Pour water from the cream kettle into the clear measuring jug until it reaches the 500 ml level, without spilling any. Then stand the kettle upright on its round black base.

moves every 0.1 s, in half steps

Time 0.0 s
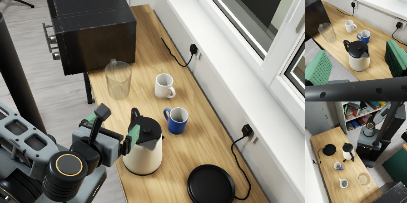C551 R490646350541534584591490459094e398622352

R500500500500500500496
R500510504498494501500
R502524511496486505492
R503542524493476507500
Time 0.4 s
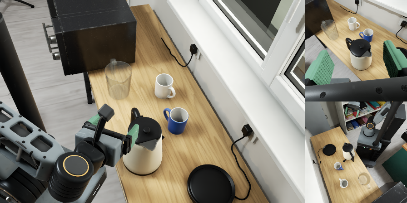C551 R491650352534537586594491466086e400620350

R504558536490464506495
R503574553486454504500
R500586568483448499496
R498590579480448491500
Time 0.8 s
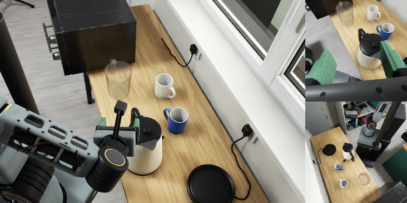C551 R491666365503547588600491501077e410615337

R494588584480452484496
R489584587482454478500
R486580590483458473496
R484578591483462466500
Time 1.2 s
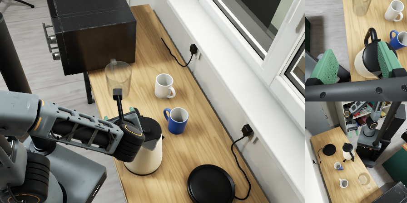C551 R489685384484560579590477536069e424612331

R481576590484464460496
R479572591485466453500
R477570590484470449495
R477564583485472446500
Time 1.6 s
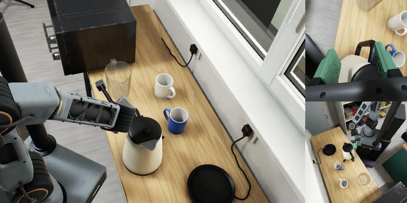C551 R484701403489574567566455560060e433612333

R479558575484474441496
R481552564483478440500
R483544556483482440496
R489536542483484440500
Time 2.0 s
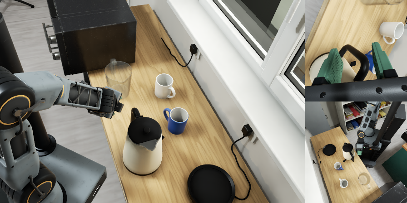C551 R480712417514581557531442575052e437612339

R494530532482486438500
R501524523479488437500
R506518513478490438500
R512514504476492439500
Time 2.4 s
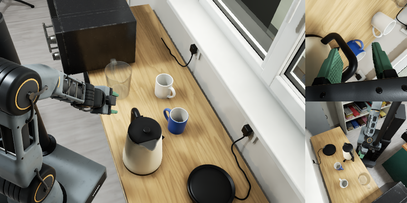C551 R481717421546576547498449586052e438613347

R516512499474492441503
R523516495473492442500
R530522491471492443500
R531528490472490452500
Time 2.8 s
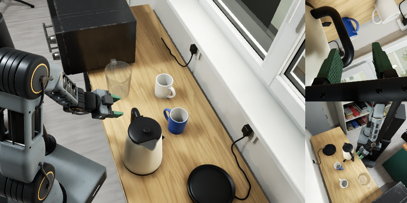C551 R486721420572559536475474593055e439617360

R530534488474490462503
R529534489480492472495
R522532491484492482500
R513522494489496490500
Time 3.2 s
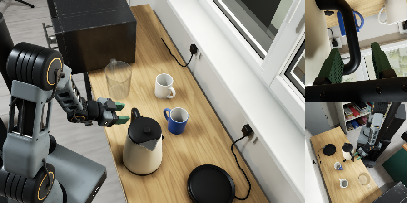C551 R491728418580550533465493594050e443624372

hold
R499502498500500500500
hold
hold
hold
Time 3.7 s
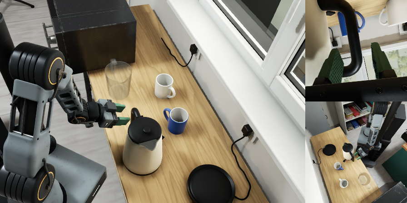C551 R492729418580550533465494594050e443625374

R515506502
R530514507
R538518512
R536520513
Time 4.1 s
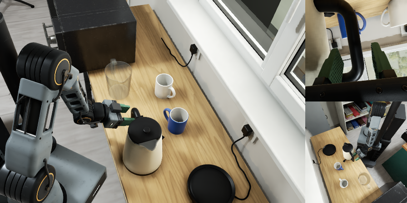C551 R497731419580550533465494594050e447627376

R534520512
R531518511
R521512508
R514508503
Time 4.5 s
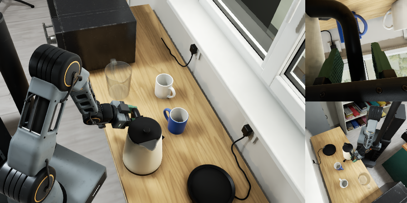C551 R503735421580550533466494594050e452631379

R507504503
hold
hold
R499500498500500500460
R500500500500500500460
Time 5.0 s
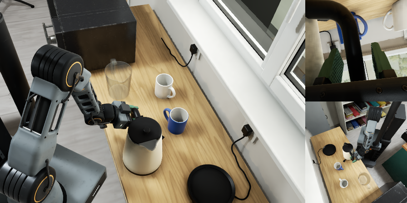C551 R504736422580550533465494594050e452631380

R500500500500500500460
R500500500500500500460
R500500500500500500460
hold
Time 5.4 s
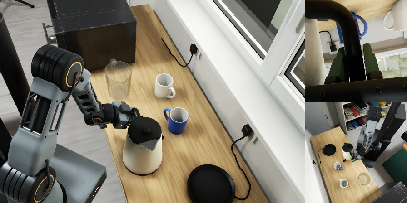C551 R504736422580550533466494594023e452631380

hold
hold
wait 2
R500492500491500496500
R500484500480500494500
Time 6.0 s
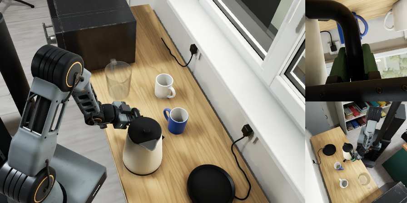C551 R504736422580550532466495594023e452631380

R499470498471500488500
R499458498468498487500
R499448498474498488500
R500440500480500491500
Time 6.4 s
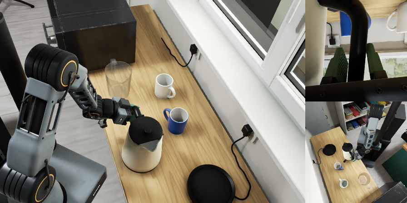C551 R504730421583550525465511593036e449628376

R497430499
R498434497
R498450497
R499468498
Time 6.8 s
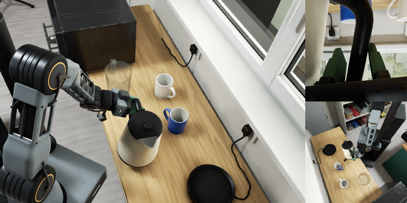C551 R504718421583550524466512593039e445622368

R499482498
R498490497
hold
R498494497485500495500
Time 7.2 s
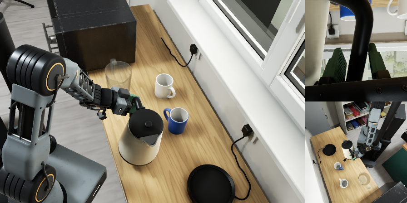C551 R504717421583550524466512593039e445621367

R498494497
R498494497485500495500
hold
R498494497485500495500
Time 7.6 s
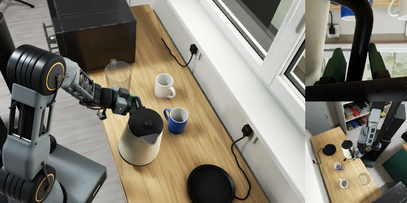C551 R504717421584550523466515593039e445621367

hold
R498492497485498495500
hold
hold
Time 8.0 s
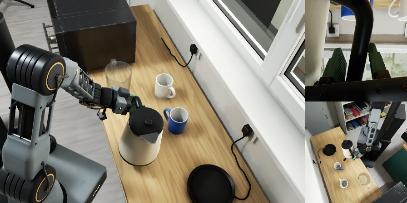C551 R504717421584550522465517592039e445621367

R486492504490496495500
R470488512488490496500
R453484520489482498500
R446482522491476496500
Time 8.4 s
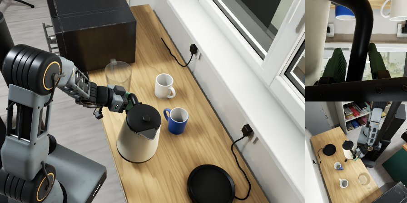C551 R499715424582550529459517589039e442620366

R433482526491470496500
R425478528493466497500
R423476525497464499500
R428474521500464500500
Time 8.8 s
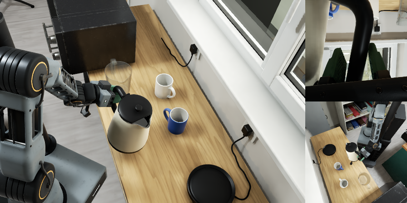C551 R484712431571550549438512577040e437617360

R432472519501466502500
R432470517502466503500
R436470514502466503500
R441470511505468504500
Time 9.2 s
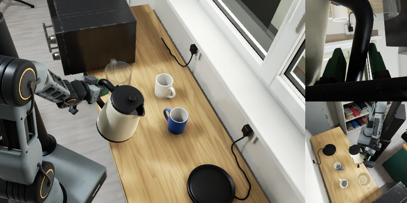C551 R469707435551551569419501559040e434614351

R444470512506470506500
R447470510504470507500
R454470510503472505500
R460472508503474505500
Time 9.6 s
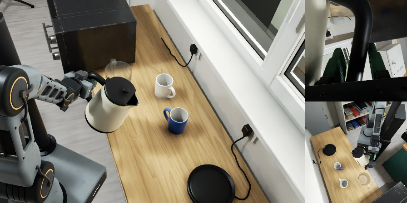C551 R456702438529550582409487540039e433612344

R465474508503476505500
R468474506504478507500
R473474505504480507500
R475474506504482507500
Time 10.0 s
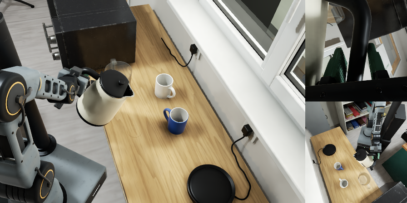C551 R448698440509548587406476523037e433612340

R478474507503484508500
R479472508503482508500
R480472510503482508500
R479474511502482511500
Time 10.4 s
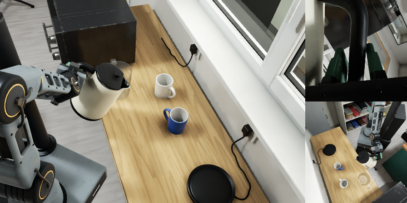C551 R443695442491546588407465509033e433612340

R477474512501480513500
R475474516501478516500
R474474519499478517500
R475476520497478518500
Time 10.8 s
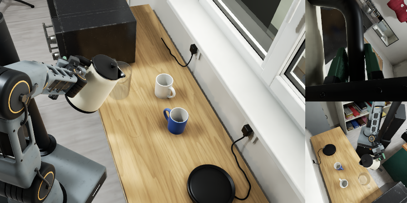C551 R437691447470542586414449495028e434613344

R477480524498478520500
R479484527497478521500
R481488531495478522500
R483490532495478522500
